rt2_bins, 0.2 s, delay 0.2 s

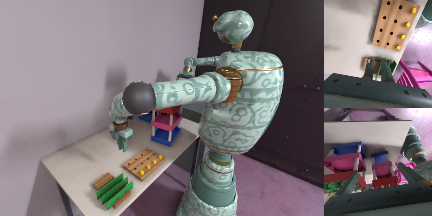R 398 -371 303, -1 50 -87, -100 -2 0, 110. L 439 350 163, -1 0 -100, -99 15 1, 20. Base. Camera 4 827 679, 39 -82 -42, -89 -45 4

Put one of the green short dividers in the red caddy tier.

0 128 128 128 128 128 128 0 125 157 109 129 128 125 208 128 128 128
